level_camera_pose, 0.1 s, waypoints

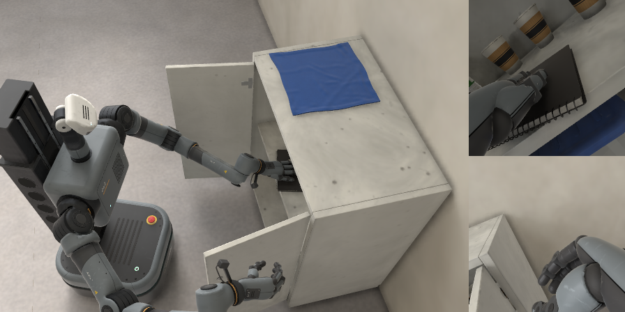R 93 1229 482, 29 55 78, 94 -2 -33, 21, tips 17 28 123, 25 66 125, 6 66 124, -14 66 121. L 182 1659 1039, 21 98 7, -95 22 -24, 33, tips 58 -103 74, 34 -146 91, 6 -158 95, -22 -147 93. Camera 2112, 0 82 58, 100 0 0
R523807370529555578594498467021t500500500i500500500m500500500r500500500 L545915510521598507405522476033t500500500i500500500m500500500r500500500

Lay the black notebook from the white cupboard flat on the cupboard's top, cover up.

R524808371529555578594499467020i500499500 L536920508513599505404514475018t501500501i499510512m500516517r501511512
